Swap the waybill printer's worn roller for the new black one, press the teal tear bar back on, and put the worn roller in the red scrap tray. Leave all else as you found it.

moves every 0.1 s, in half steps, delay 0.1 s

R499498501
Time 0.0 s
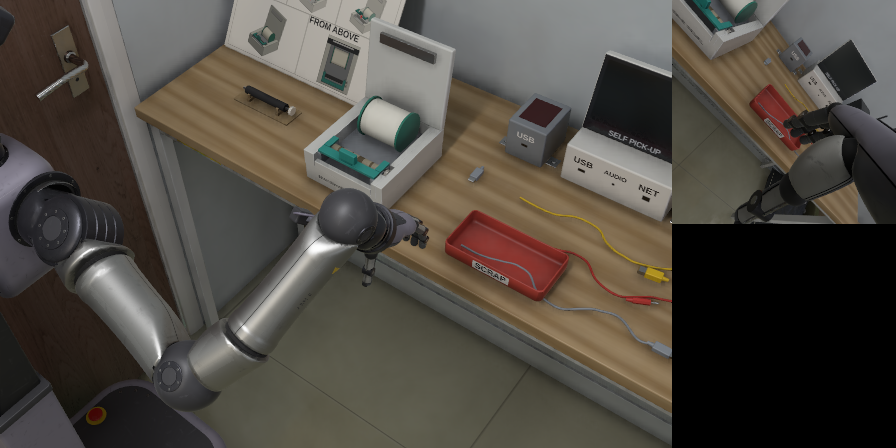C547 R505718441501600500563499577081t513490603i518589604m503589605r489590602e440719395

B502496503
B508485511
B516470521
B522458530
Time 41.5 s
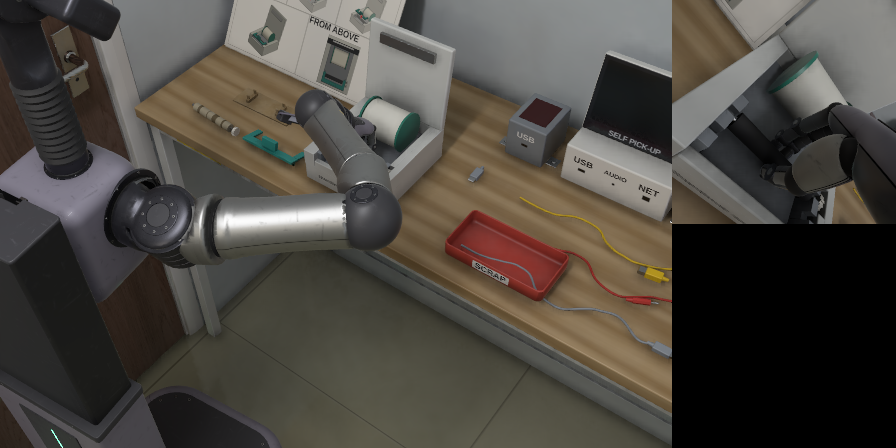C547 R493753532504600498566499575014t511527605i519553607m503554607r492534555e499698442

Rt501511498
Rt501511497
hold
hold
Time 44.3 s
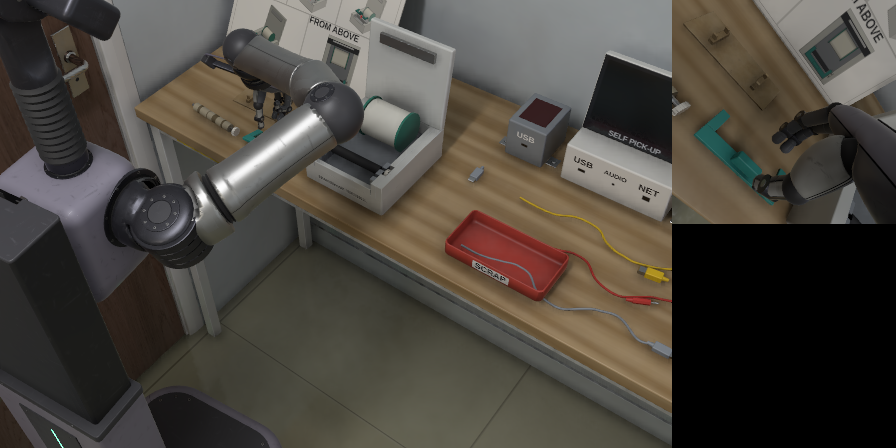C547 R452750557485597480561525575034t512516605i520562605m506562605r492534555e487688485

R496520495500498500500e507516500
R494542489
R493556488500498500500
R492552489
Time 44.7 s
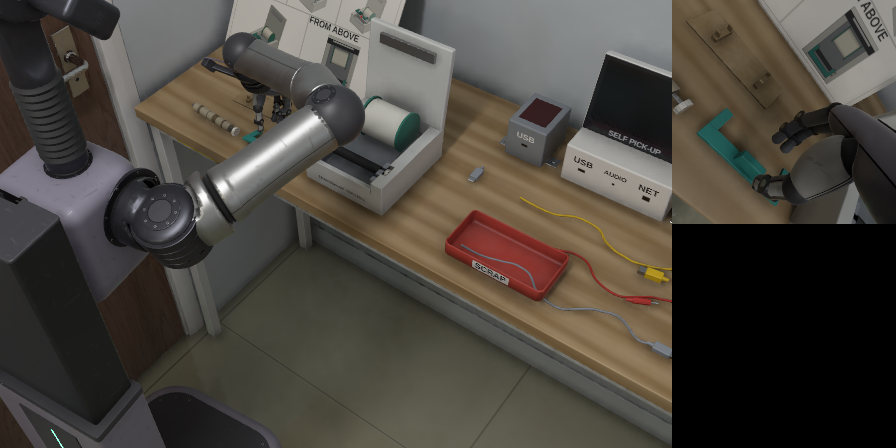C547 R452753557485597480560525576034t512516605i520562605m506562605r492534555e488690485

R491540492
R492528493
R495516496
hold
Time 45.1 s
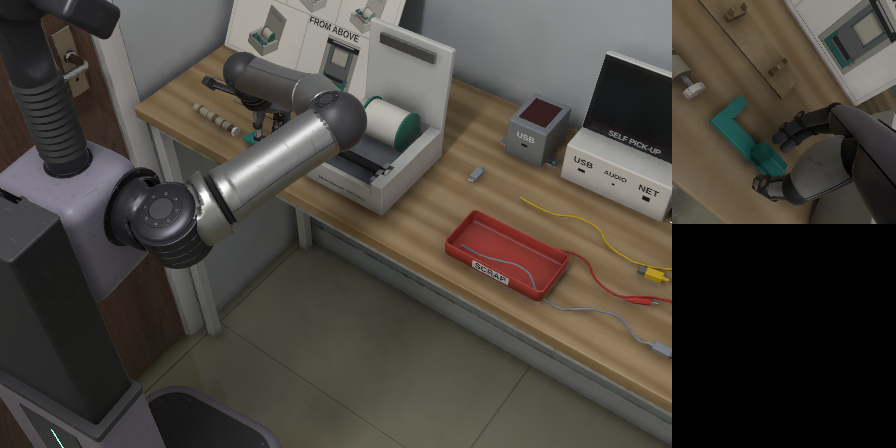C547 R451761555485597480560524576034t512516605i520562605m506562605r492534555e488693485

hold
hold
Rt501508500i498497501m498497501
Ri499497500
Rt500508500i500496500
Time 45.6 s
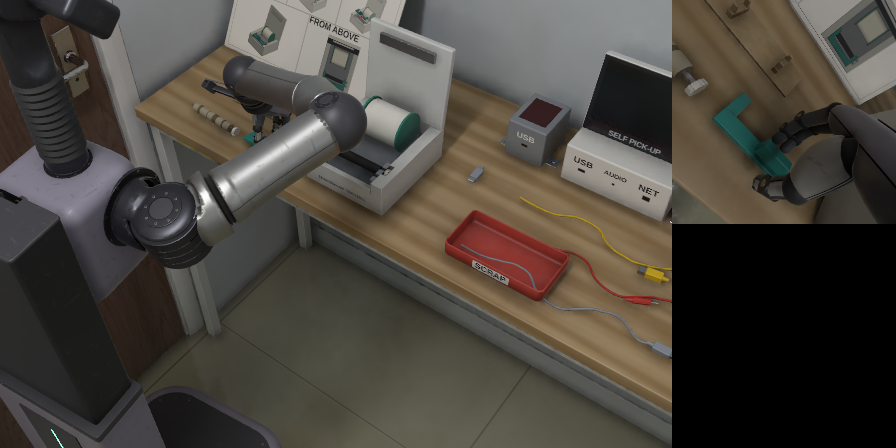C547 R451762555485597480560524576032t512517605i519562605m505562605r492534555e488693486

Rt501508500i500494499m499497501
Rt501508500m499497501
Rt501509499i499495499
Rt501509499i500496500m500496500
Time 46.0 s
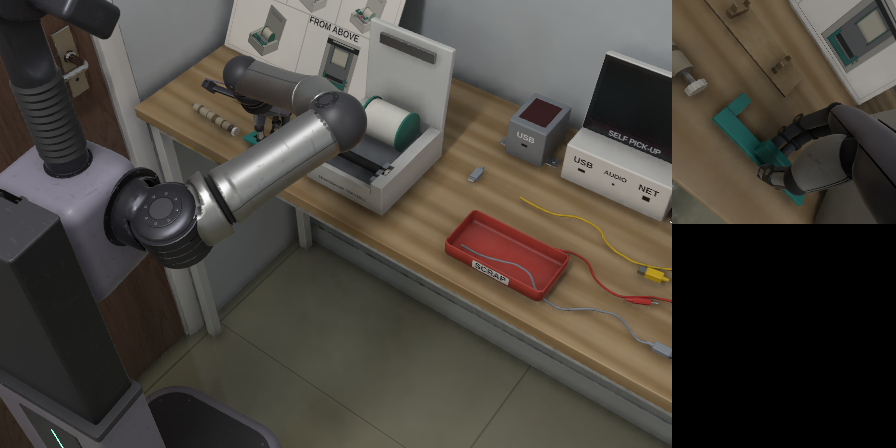C547 R451762555485597480560524576017t513527605i519555605m503558607r492534555e488693486

Ri500496499m500496499
Rt501505499i500496499m500495499
Rt500505498i499494498m500495499
Rt499505498
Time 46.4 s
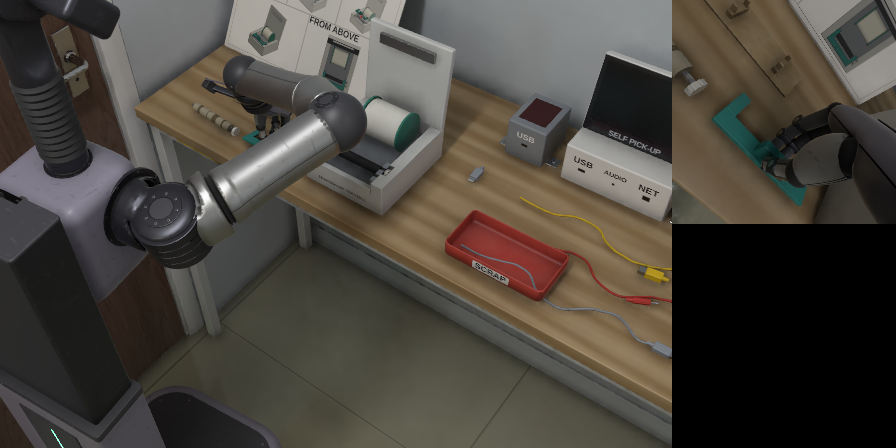C547 R451762555485597480560524576008t514533605i519553605m503554606r492534555e488693486

Rm500496499
Rt498507498m500495499
R497496500t499509497i500496499
R496482498t499511496
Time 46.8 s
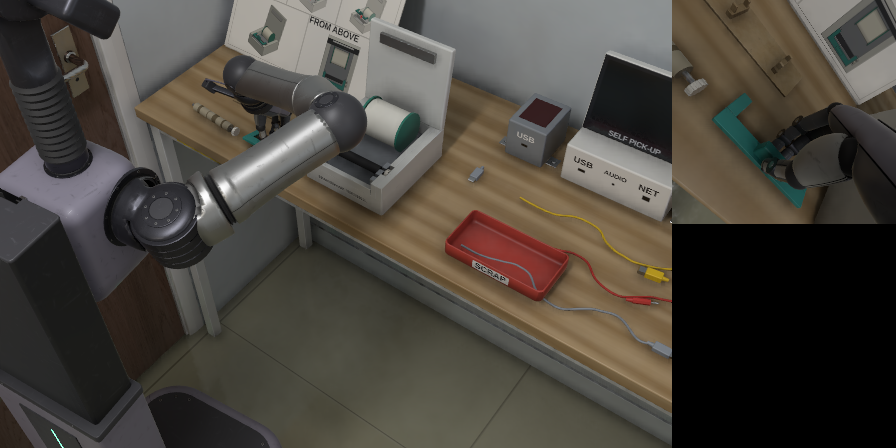C547 R451762555485597480560524576007t513533605i518552604m503552606r492534555e488693486

R498460497
R504428495502500499500e504474479
R510404490505500496500
R524394479508498494500
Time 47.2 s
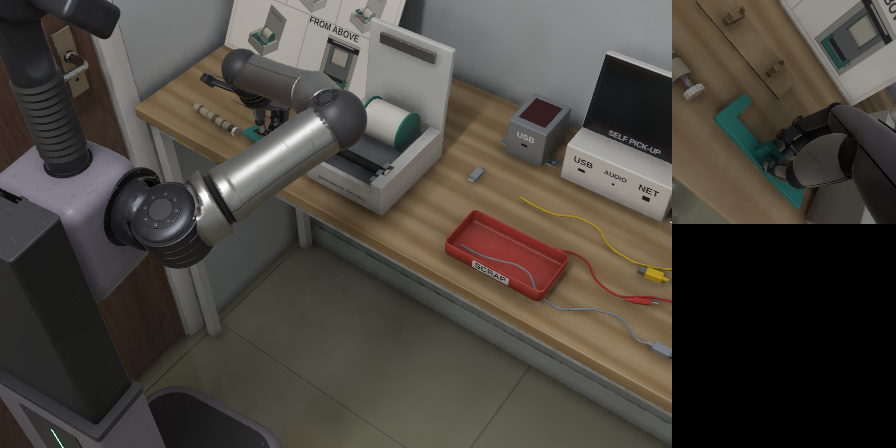C547 R451756555486597481560524576006t513534604i518552605m502552607r492534555e488690484

R540396467510498493500
R563416453511498492500e531480414
R579436441513500490500
R593464431513500488500
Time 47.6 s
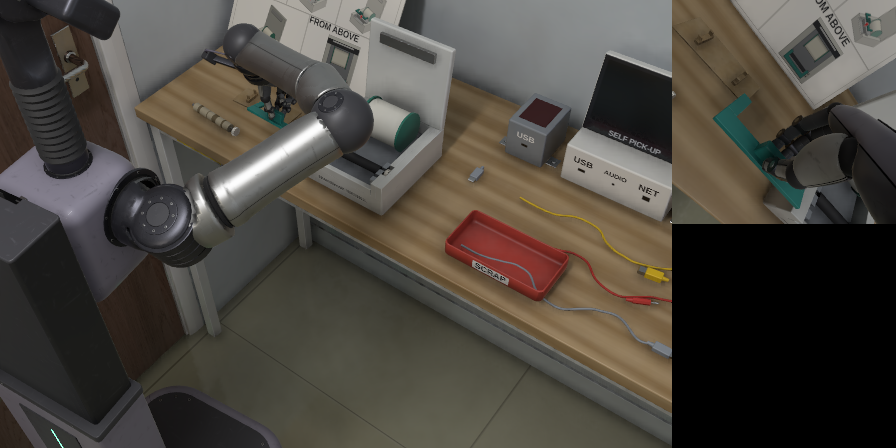C547 R457739550489598486560518578006t513534604i518552605m502552607r492534555e491684474

R600484423513500488500e536534374
R603500421513498488500
R601510422512498489500
R590518430508498491500
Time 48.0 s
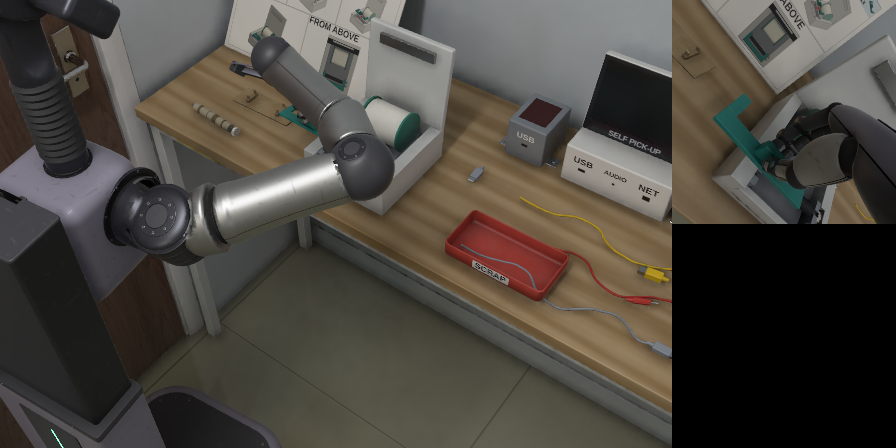C547 R474735537496600494561507579006t513534604i518552605m502552607r492534555e497689452

R571524445
R544530465
R521532484
R505524496
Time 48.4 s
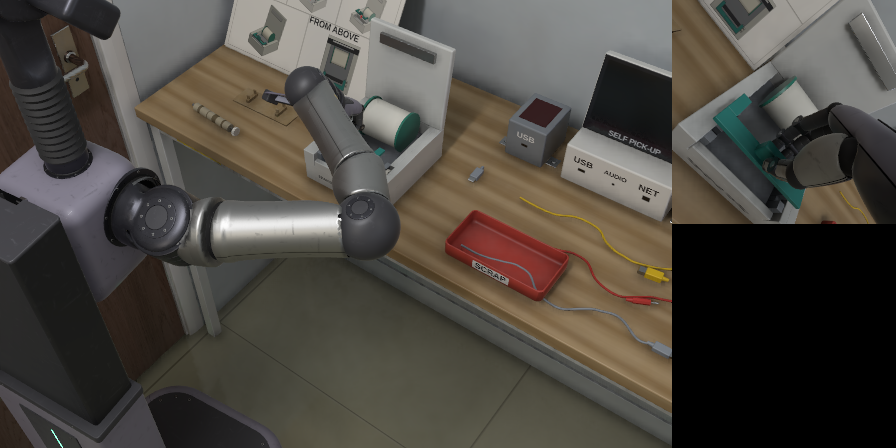C547 R488739527500600499560501580006t513534604i518552605m502552607r492534555e498697435

hold
R498502501502502499500
hold
hold
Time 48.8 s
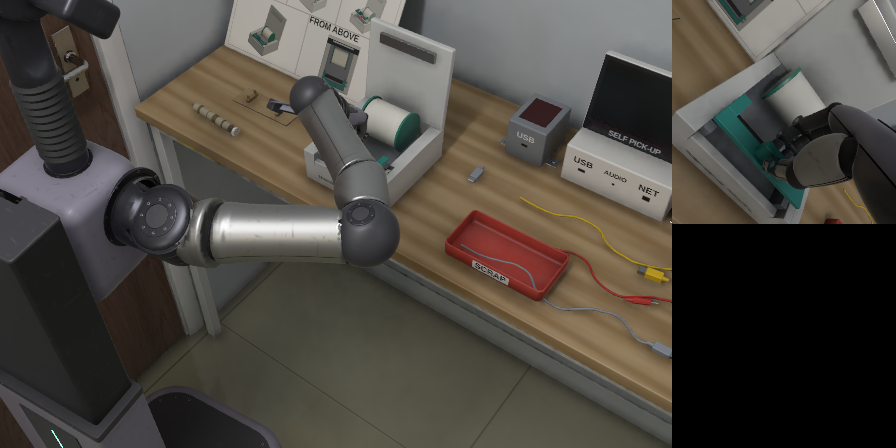C547 R489742526500600499561501580006t513534604i518552605m502552607r492534555e498698434

hold
hold
hold
R497498502
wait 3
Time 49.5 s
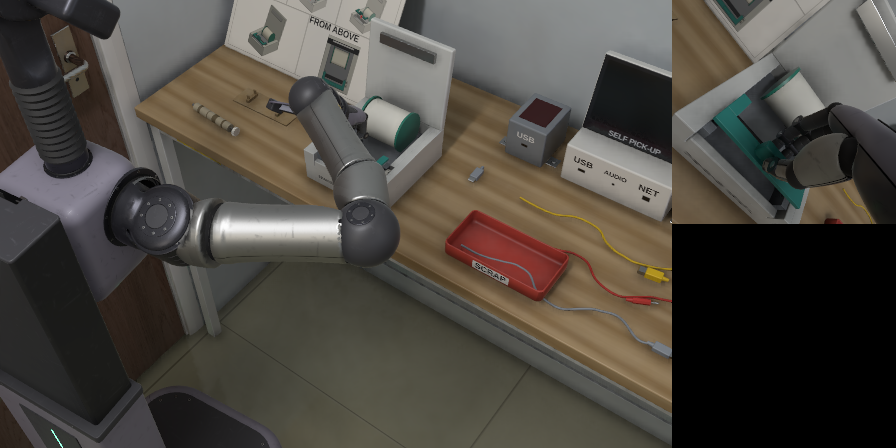C547 R489742527500600499561501579006t513534604i518552605m502552607r492534555e498698435

R497510500502498493500
R497518500506498488500
R497522500506498488500
R497520500
R497518500
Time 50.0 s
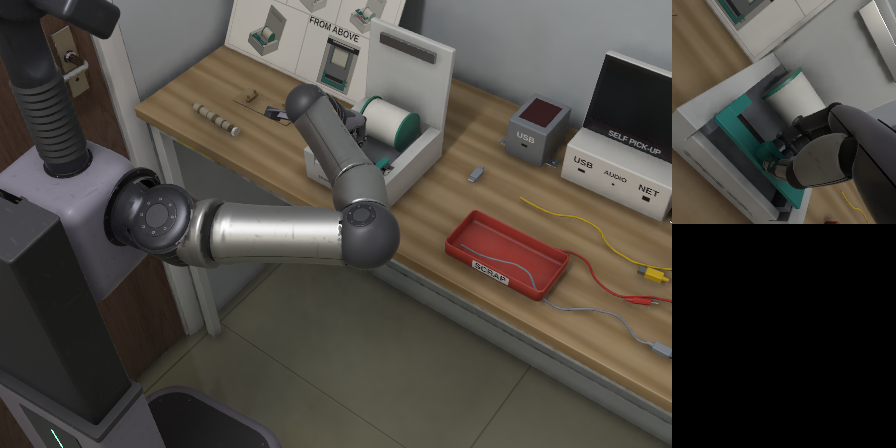C547 R489745527506600502560495580006t513534604i518552605m502552607r492534555e498699434

R497518500
hold
R498510501500500500500t499505499
Rt499507498
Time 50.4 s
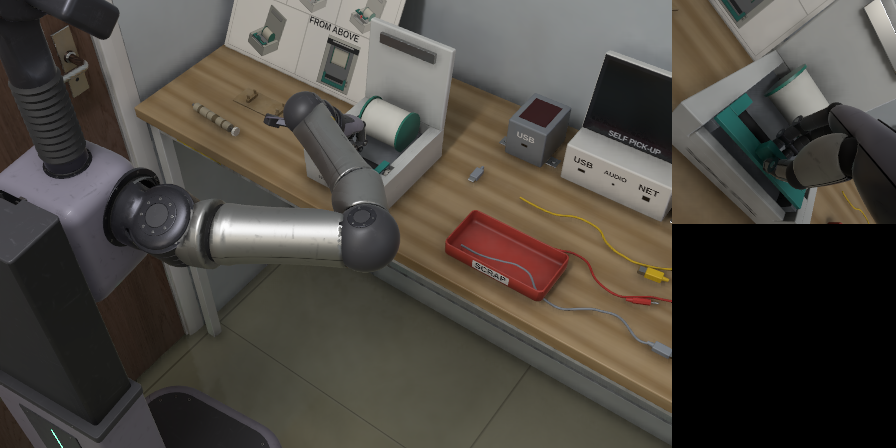C547 R489746526507600502560494580005t512534604i518552605m502552607r492534555e498700434

Rt500509497
hold
R498506501t500510496
R498498501t500511496
R498492501
hold
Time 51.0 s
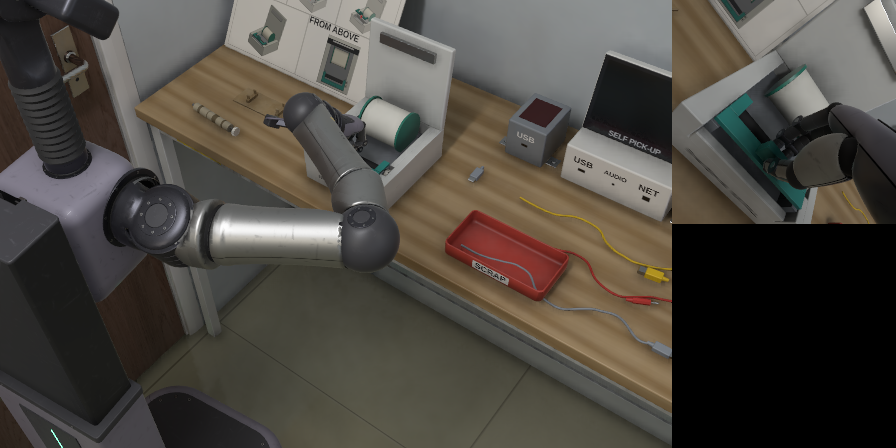C547 R489746526507600502560494580006t512534604i518552605m502552607r492534555e498700434

hold
R498494501
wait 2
Rt499502499i500498499m500498499
Rt500501500i500501500m500501500
Rt500499500i500502500m500502500
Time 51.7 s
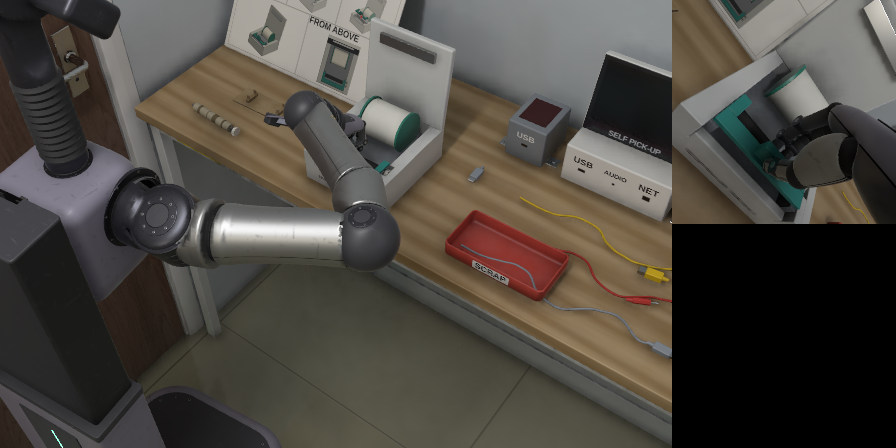C547 R489746526506600502560495580006t512533604i518552605m502552607r492534555e498700434

Rt500498500i500503500m500503500
Rt500497499i500504500m499504500
R498496501t500489499i500508500m500507499
R498480501t500486500i501511501m501509499
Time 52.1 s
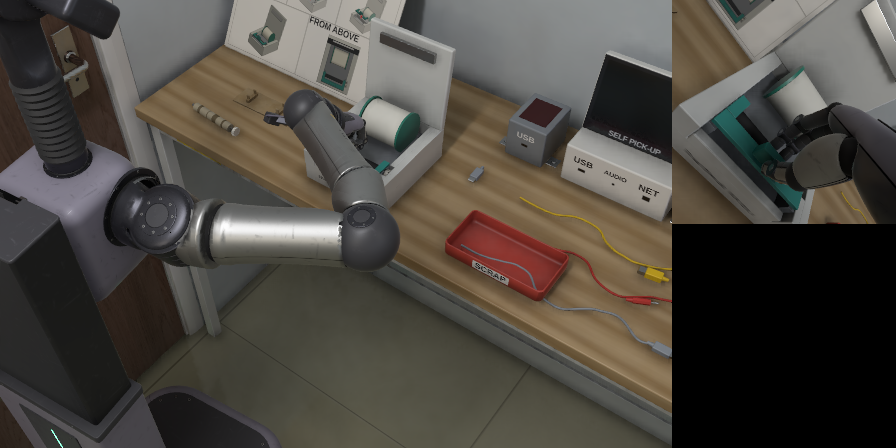C547 R489745527507600502560494580012t512531605i518555605m502555607r492534555e498699434

R492462503i501507501m503506499
R476462515t501493500i501501500
R458474531e505478546
R432492553500502500500
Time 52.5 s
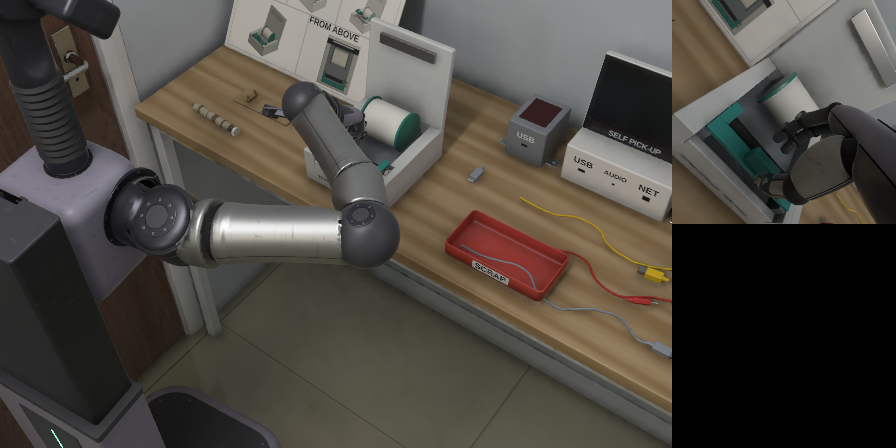C547 R488741527506600502560494580033t512518604i519564605m504563606r492534555e498698435

R414508569
R403516577500504503500
R399520578
R397522577500504503500e471476632
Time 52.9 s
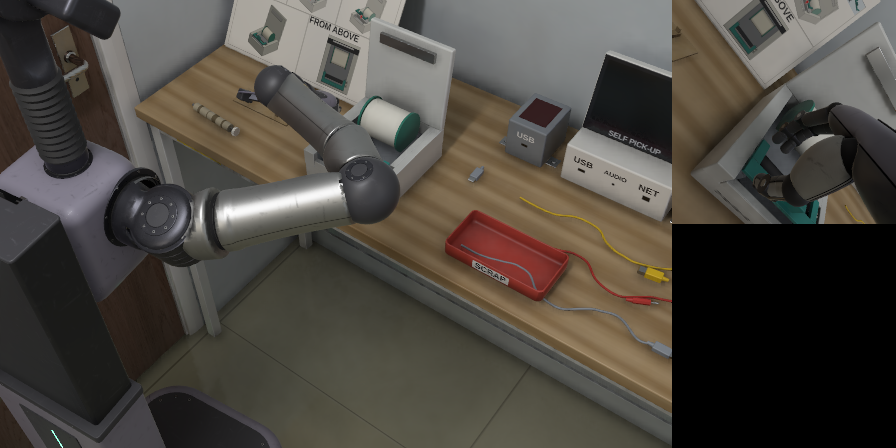C547 R473741539506600502561495579033t513517604i520562605m505563606r492534555e497690458

R397522577500504503500
R399524578500504503500
R399526578500504503500e442500623
R399528578500504503500
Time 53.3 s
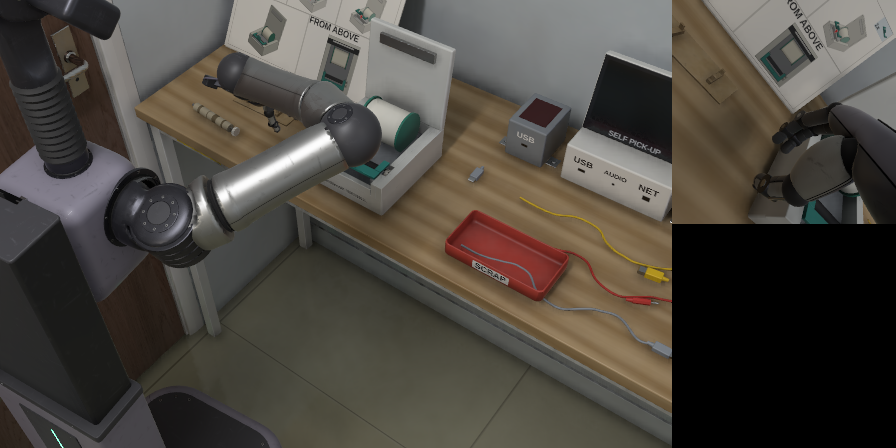C547 R458745551505600501563496578033t513517604i520562605m505563606r492534555e492687475

R396526578501504504500
R396526578501504504500e421516601
R397526577
R401524574500504503500
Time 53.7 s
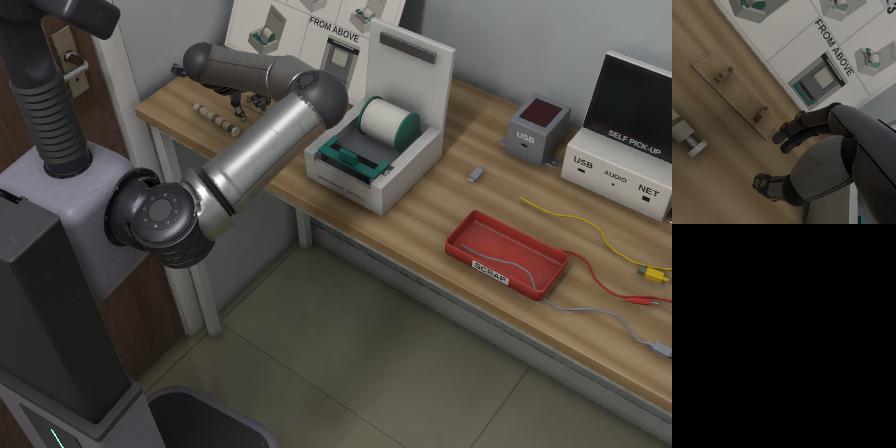C547 R441750565502600500565498576033t513517604i520562605m505563606r492534555e480689495

R405522571e411526574
R419518558
R436514545
R462508526
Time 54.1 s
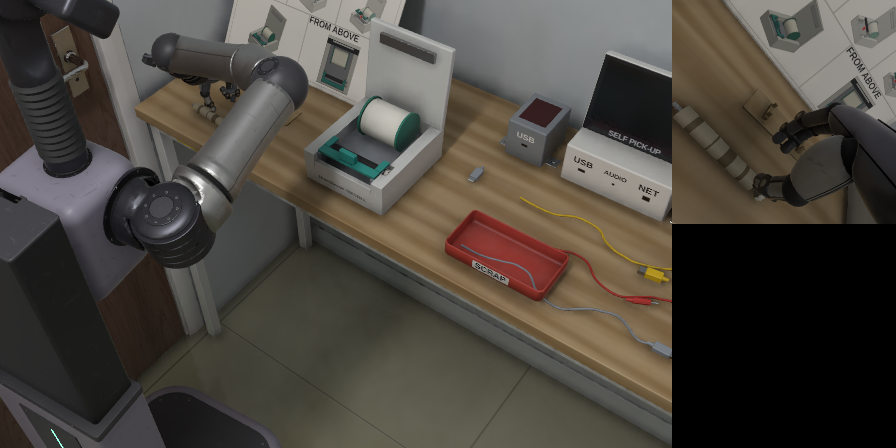C547 R425754578501600499567500575033t513517604i520562605m505563606r492534555e464693509

hold
hold
hold
hold
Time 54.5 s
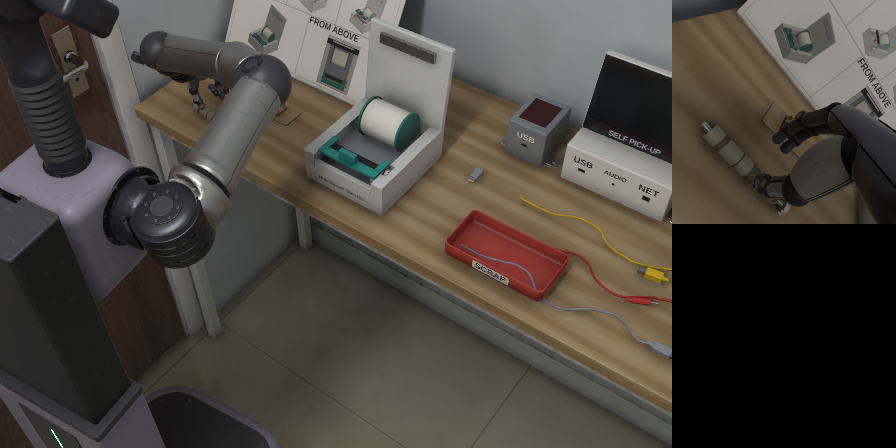C547 R420755581501600500566499575033t513517604i520562605m505563606r492534555e459694512

hold
R500498500
R502498499
hold
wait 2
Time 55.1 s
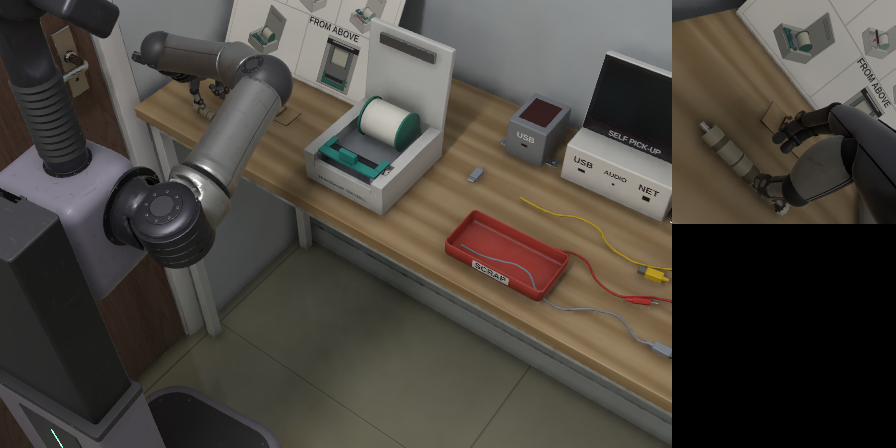C547 R420755581501600500566499575033t513517604i520562605m505563606r492534555e460694511

R497520500500502500500
R497542500500504500500e493528508
R497554500500504500500
R498550501
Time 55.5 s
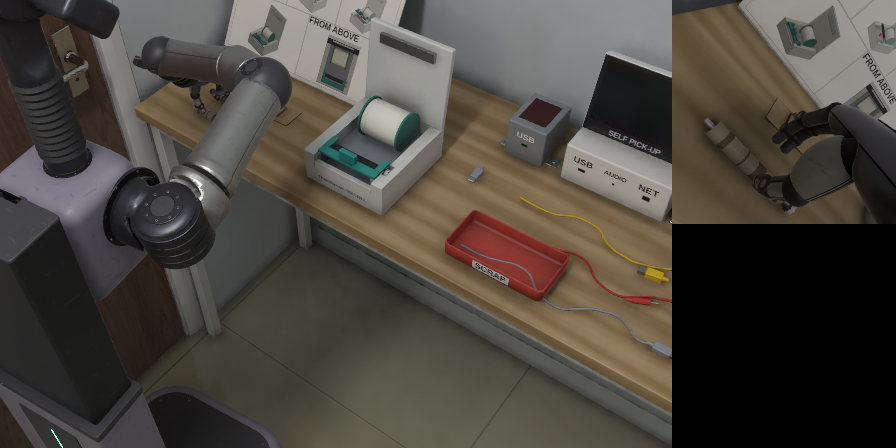C547 R420760581501600500567499574033t513517604i520562605m505563606r492534555e459696512

R498538501
R499528498
R499518498
hold
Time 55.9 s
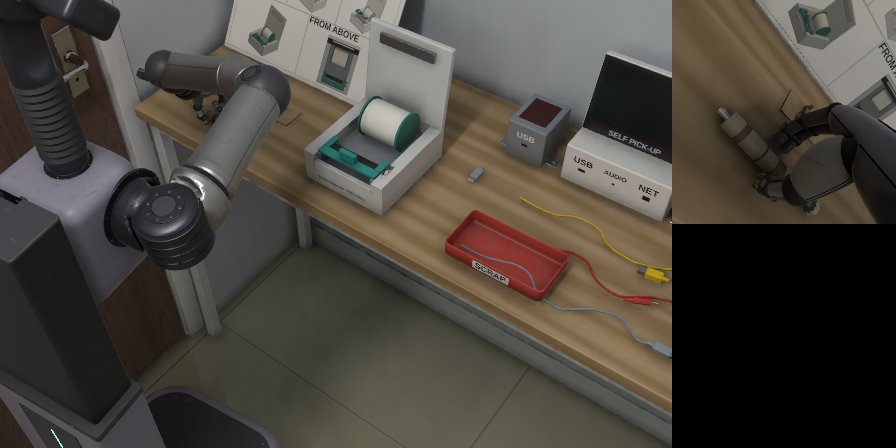C547 R420766582501600500568499573033t513517604i520562605m505563606r492534555e458700513

hold
hold
Rt500504500i500496500m500494499
hold
Rt500504500
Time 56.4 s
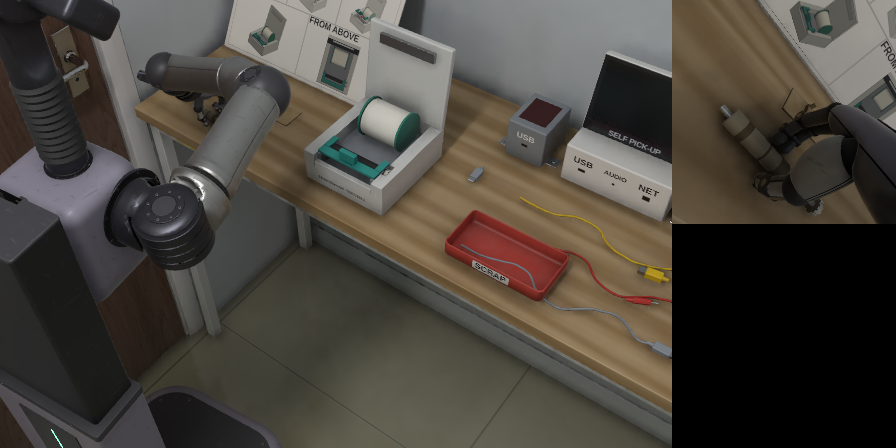C547 R420767582501600500568499573030t513518604i520560605m505560605r492534555e458700513

Rt500503500i500496500m500496500
Rt500503500m500496500
Rt500503500i500496500
Rt500504500i500496500m501496500
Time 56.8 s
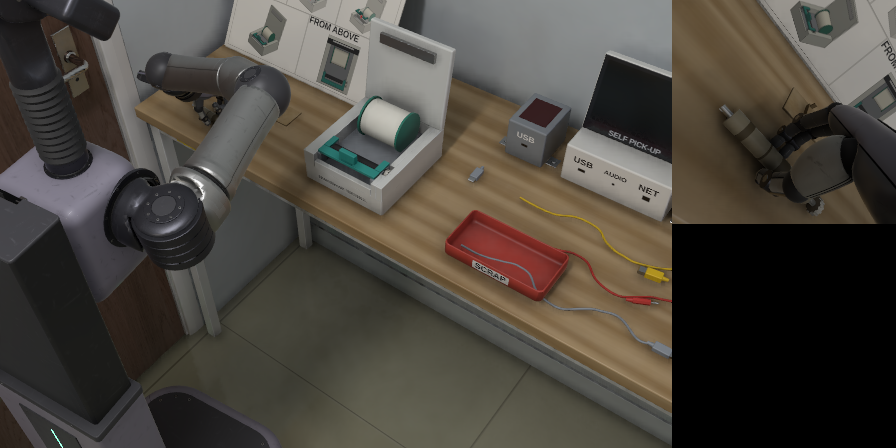C547 R420767582501600500568499573021t513521604i520556605m505554605r492534555e458700513

Rt500504500i500496500m501496500
Rt500504500i500496500m500496500
Rt500499500i500496500m500501500
R500496500i500496500
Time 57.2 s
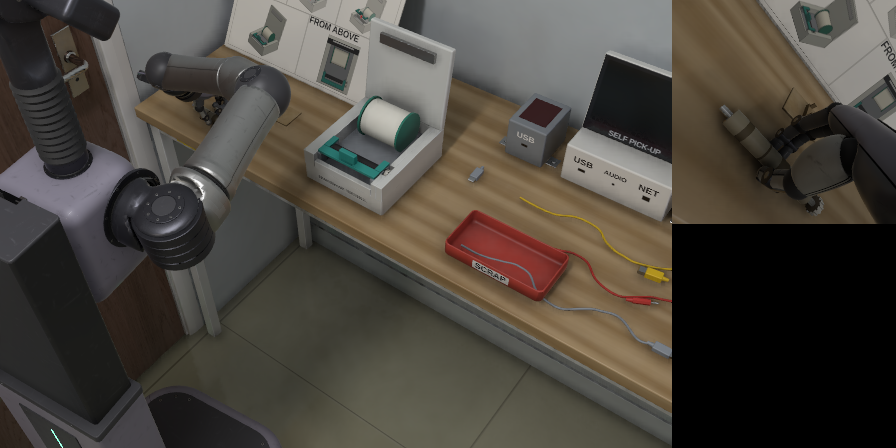C547 R420767582501600500568499573016t513523605i520552605m505551605r492534555e458700513

R499488498t500506499i500499500m500497499
R499480498t501517495i499495498m499492497r500500498
R497474500t502525491i499492496m499488495
R497470500t502524491i498489496r500500497
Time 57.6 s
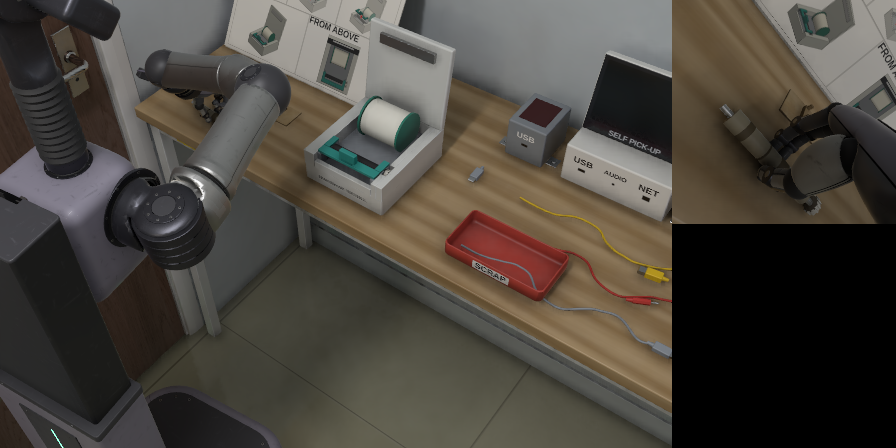C547 R420765582501600500568499573013t513525604i520551605m505551605r492534555e458699513

R499466498i498489496m500488495
R499468498r500500498e505490496
Rr500500498
Rr500500498
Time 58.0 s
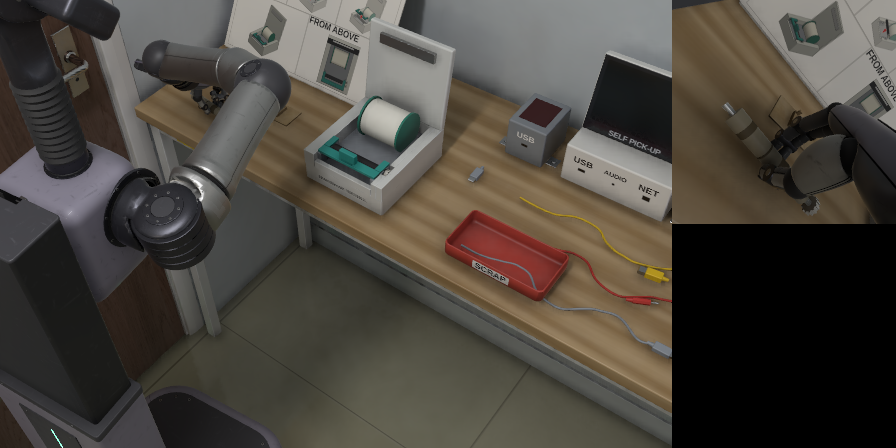C547 R420760582501600500568499573012t513526604i519551605m506551605r492534552e459697512

hold
Rr500500498
R499498498
R500482497
R504452495r500501498
R516422488
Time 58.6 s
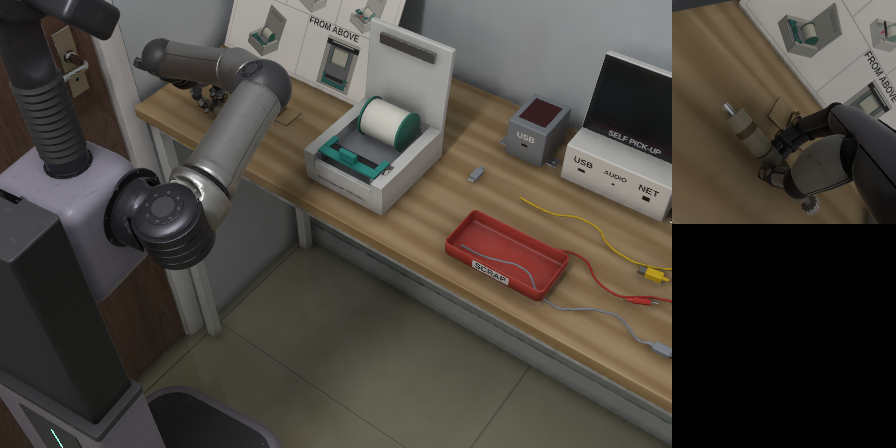C547 R420759582501600500568499573012t513526604i519551605m506551605r492534549e459697512

R530402477e536450468
R553402463
R572416449499498498500m498488494r500501499
R589436439e582468429
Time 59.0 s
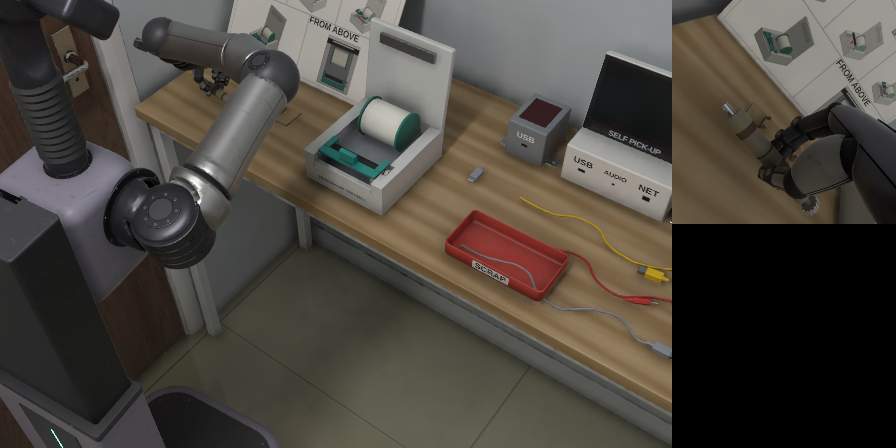C547 R425745578501600500568499574012t513526604i519551605m506551605r492535547e464689507

R600454430
R608472424499498498500
R610484420e586500398
R611494418496498498500
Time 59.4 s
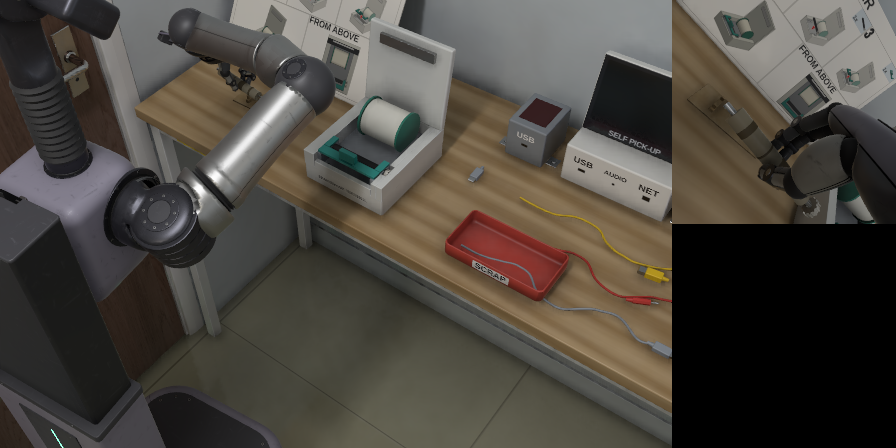C547 R442735567502600500567499574012t513526604i519551605m505550605r492536547e479684493

R612498419
R613500421498498497500e563522381
R613500421
R613500421498498497500
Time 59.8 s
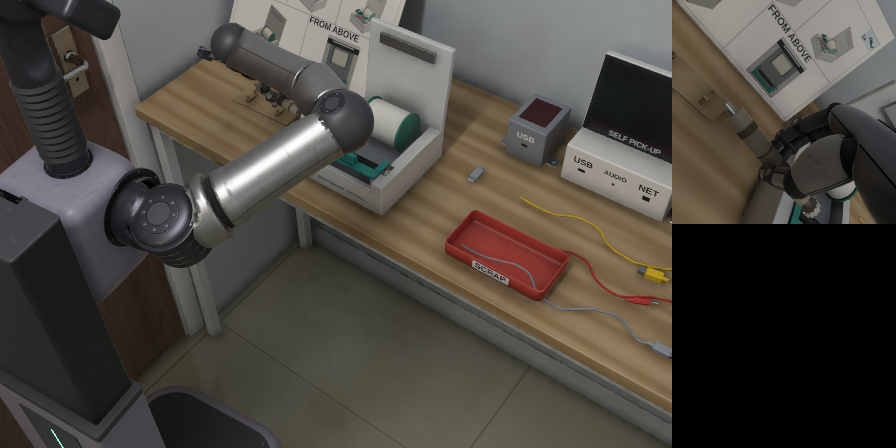C547 R461735553503600499566499575012t513526604i519551605m505550605r492536547e492686474

R613500421
R611502422496498498500
R611502422
R611502422499498498500
